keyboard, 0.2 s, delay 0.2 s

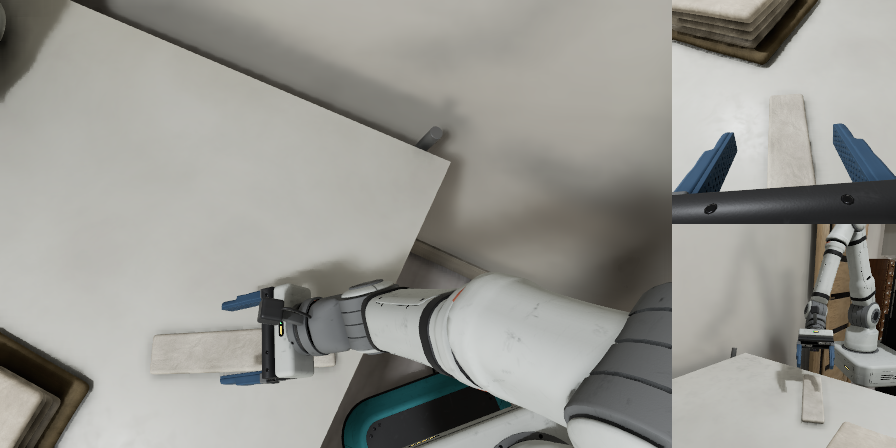R -134 696 92, -82 57 -5, -6 0 100, 87. Camera 807, 1 94 35, 100 -1 0

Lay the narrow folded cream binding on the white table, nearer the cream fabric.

esc
